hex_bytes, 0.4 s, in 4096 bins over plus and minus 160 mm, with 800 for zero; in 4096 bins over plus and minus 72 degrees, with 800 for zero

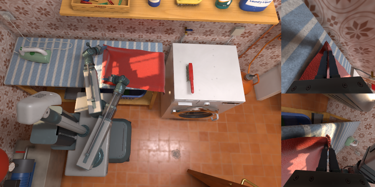R -269 1336 581, -74 60 30, -65 -75 -11, 5. L -277 1341 890, 42 62 66, 49 -77 41, 5. Camera 1400, 2 95 33, 100 -2 0

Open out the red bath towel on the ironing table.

800800800800800800949800800800800800800FFF
